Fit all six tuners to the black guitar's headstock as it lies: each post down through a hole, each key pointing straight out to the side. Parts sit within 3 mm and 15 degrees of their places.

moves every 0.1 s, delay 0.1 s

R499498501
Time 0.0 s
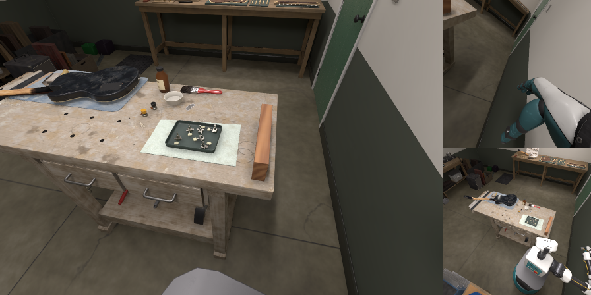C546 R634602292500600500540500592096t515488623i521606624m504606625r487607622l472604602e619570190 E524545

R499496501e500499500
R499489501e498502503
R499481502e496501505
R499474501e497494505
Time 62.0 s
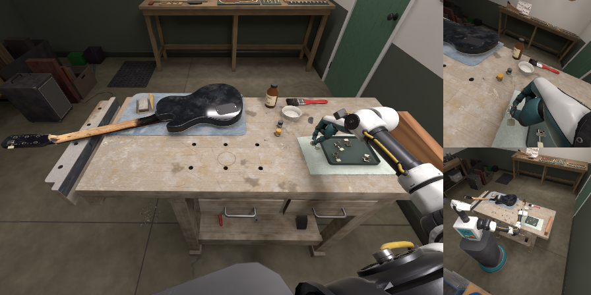C548 R587638385466594497492501600000t516537624i516556625m506545564r490542558l478541552e605591281 E482548

R467514499500470500500
R472515499501473500500
R478513499501477500500
R483512498500482500500
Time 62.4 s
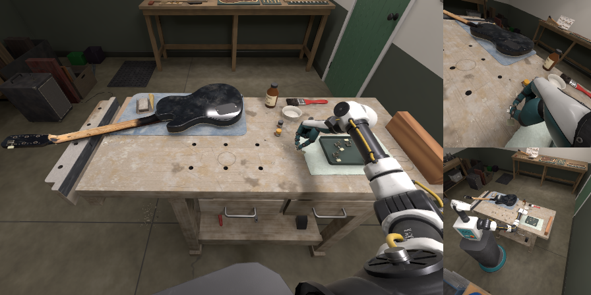C548 R573646384471594483449500586000t516537624i516556625m506545564r490542558l478541552e589600294 E482548

R484514497500488500500
R484518497
R488517498500498499500
R492514498
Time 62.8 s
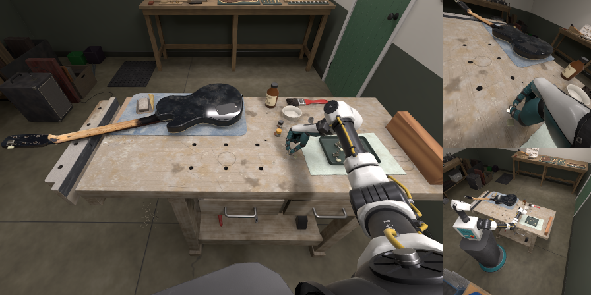C548 R567653383473594478437500578000t516537624i516556625m506545564r490542558l478541552e582602298 E482548

R495510499
R497507499t500504499i501496498
R499503499t500501500i500498500
Rt500499500i500501500
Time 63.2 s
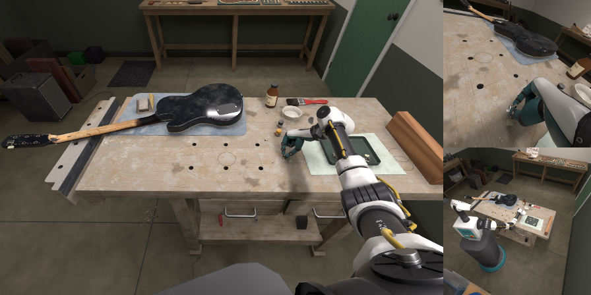C548 R565657384474594478437500577000t516536624i516556625m506545564r490542558l478541552e580603299 E482548

Rt500497500i499503500
Rt500496500i499504500
hold
Ri500504500m500499503r500500502l500500502
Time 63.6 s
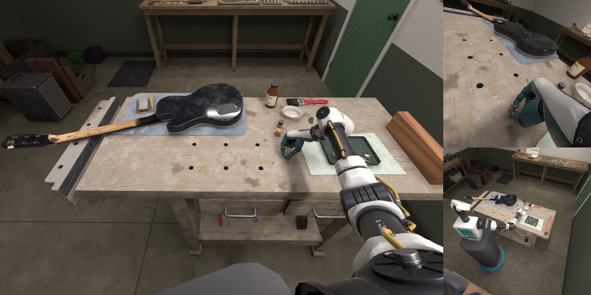C548 R565658383474594478437500578004t516533624i516559625m506545564r490542558l478541552e579603299 E482548

Rt500498500i500503500m500498504r500499504l500500503
Rm500500503l500500503
Ri499502500m500498504r500500504l501498505
R499497499t499493500i499507500m500499504l501498503
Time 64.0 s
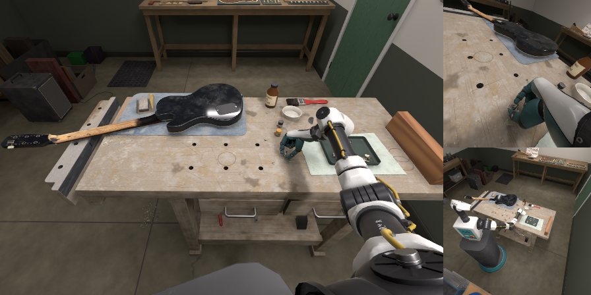C548 R565658383474594478437500578007t516531624i516563625m507544568r490541562l478541555e579603299 E482548

R499494499i499507500m500499504r500500502l500499503
R500490499500502500500r500500502
R501487498500508500500i500502500m500501502l500500501
R501485497500515500500r500499501
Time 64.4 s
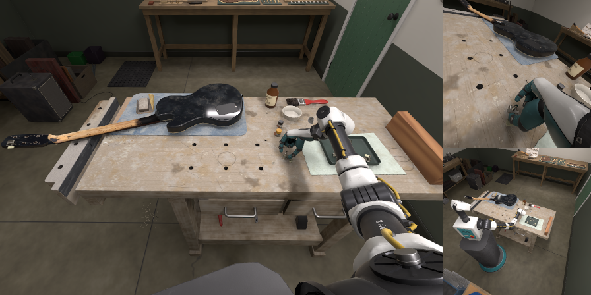C548 R565656384473594479439500579017t515524624i515570625m507542572r490541565l478539559e582604297 E482548

R501487495500522500500r500499501
R502490495500526500500m500501501
R502493495500528500500
R502493495501529501500
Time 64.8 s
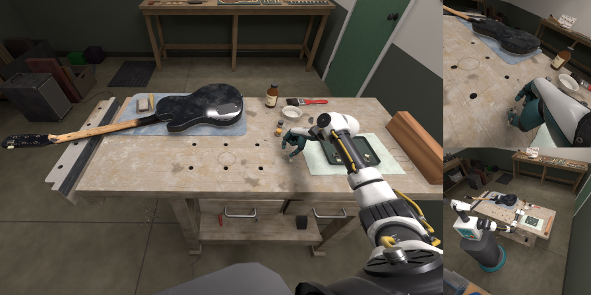C548 R566651383469594488466501594018t515524624i515570625m507543574r490540566l479539559e590606285 E482548

R503494494501529501500
R504495493500530500500
R505495493500530500500
R505495493500529500500t500504500i500495500
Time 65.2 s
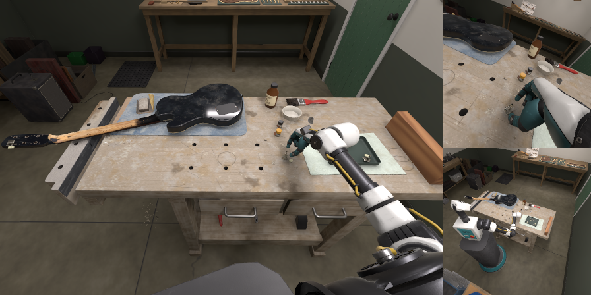C548 R568650381466594502507500600018t515524624i515570625m507544574r490540566l479539559e594608274 E482548

R506496493500527500500
R506497493500525500500i500495500
R505497494500521500500t500503500i500496500
R504497495500516500500
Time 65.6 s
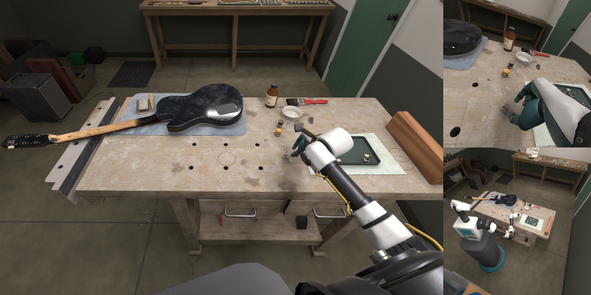C548 R571648379469594515543500590012t515528624i515565625m507544574r490540566l479539559e592612270 E482548

R502498497500509500500t500503501
Rt501502500i501496499
R499499500t500501500i500499500
hold
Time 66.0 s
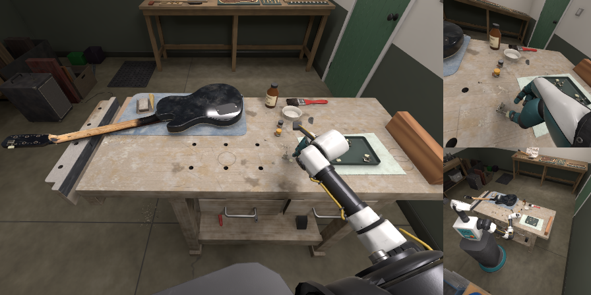C548 R572648378471594518553500585007t515531624i516561625m507544574r490540566l479539559e591613269 E482548

hold
Ri500501500
R498499500
R493504504
R487510509500499500500
R484514510
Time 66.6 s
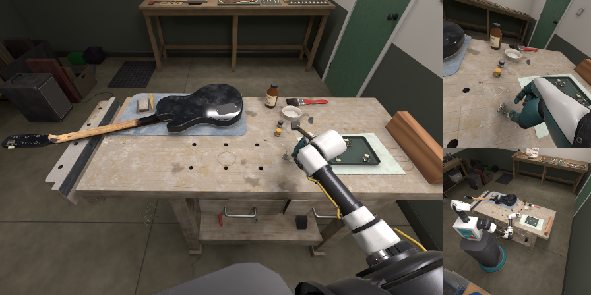C548 R571649380471594518553500585008t515531624i515563625m507544574r490540566l479539559e589615270 E482548

R485514508
R489512504
R494510502
R497507500t500504499i500496499m500500499r500500499l500500499
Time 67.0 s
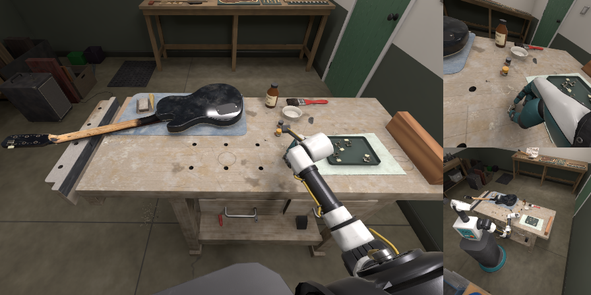C548 R566656382471594518552500585008t515531624i515563625m507544574r490540566l479539559e578621272 E482548

R498504500t500502500i500498500m499500500r499500500l501500500
Rt500503499i500497499
Rt501505499i501495499m500500497r500500497l500500498
Rt501505499l500500497
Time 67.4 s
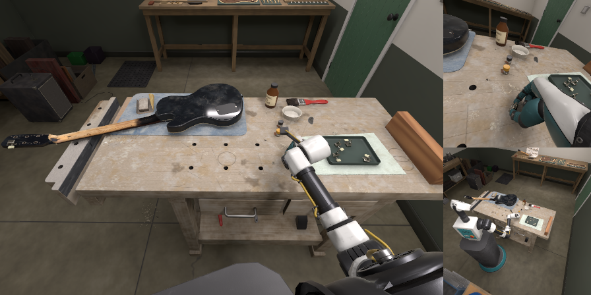C548 R565657383471594518552500585003t515534623i516559625m506544573r490540565l479539559e577622273 E482548

Rm500500497
Rm500500497r500500497l501501498
Rt500506499i500496499m500500497l501501498
Rm500500497r500500497l500500498
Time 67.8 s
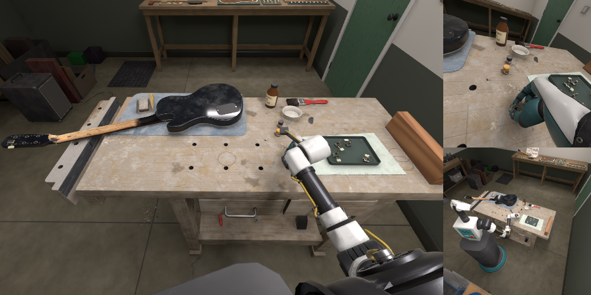C548 R565657383471594518552500585002t515534624i516558625m506544569r490540561l479540555e577622273 E482548

Ri501495499m500500497r500501497l500500498
Rt501507498m500500497
hold
Rm500500498r500501499l500501499
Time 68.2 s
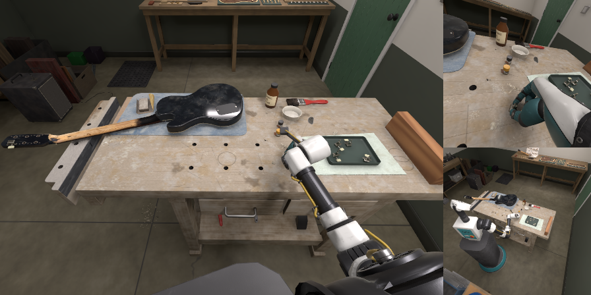C548 R565657383471594518552500585002t515534624i517558625m506544566r490541558l479540553e577622273 E482548

hold
R500499499
hold
hold
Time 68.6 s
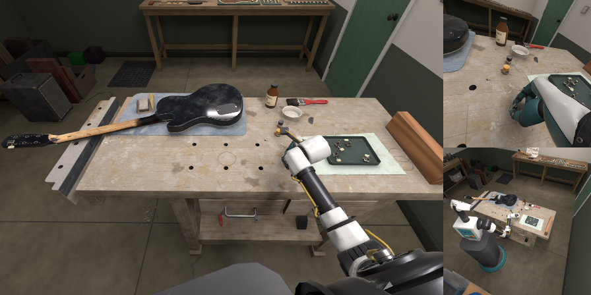C548 R566657383471594518552500585002t515534624i517558625m506544564r490542558l478541553e577621273 E482548

hold
R497497501496499494500
R495494503492497488500
R492492505490493482500
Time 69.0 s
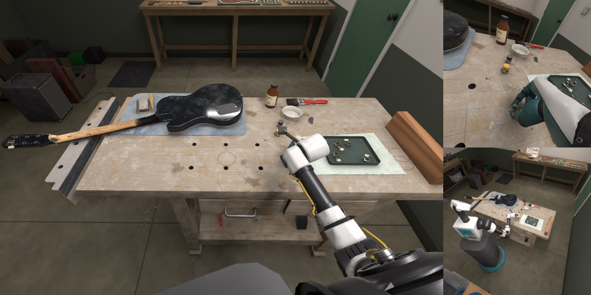C548 R565657383478597513551500586002t514534624i517558625m506544564r490542558l478541553e573622276 E482548

R491493506489489479500
R490495506490488477500
R489497506490487476500
R489499504491487475500
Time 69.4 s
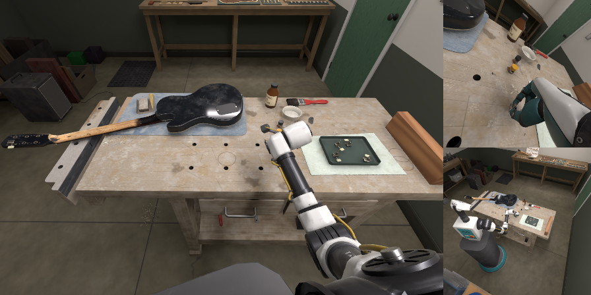C548 R563656385508600497536500593002t514534624i517558625m506544564r490542558l478541553e558623285 E482548

R489500503492487475500
R490501501493487474500
R490502501495488474500
R491504500496488474500
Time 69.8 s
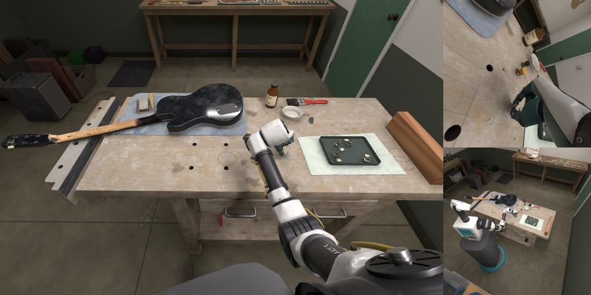C548 R561656386544589491519500598001t514535624i517558625m506544564r490542558l478541553e544624288 E482548

R491506499497488475500
R492506499498489476500
R493508498499491478500
R495509498500495482500
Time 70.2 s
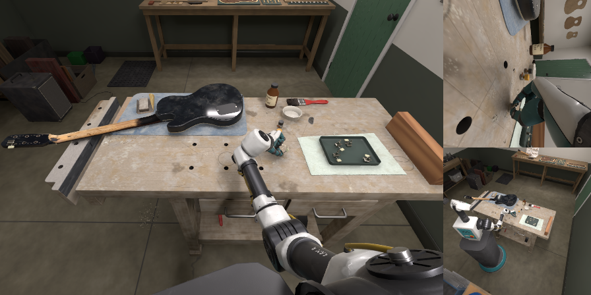C548 R559658387572569497503500600001t514535624i517557625m506544564r490542558l478541553e536625286 E482548

R496510498500498486500i500495498r499501500
R499507498500500492500t501503499i500498499m500500502r500500501l500500501
R499501499500500497500t500497500i499504500m500498504r500500502
Rt500493501i499507501m500500506r500498506l501498505
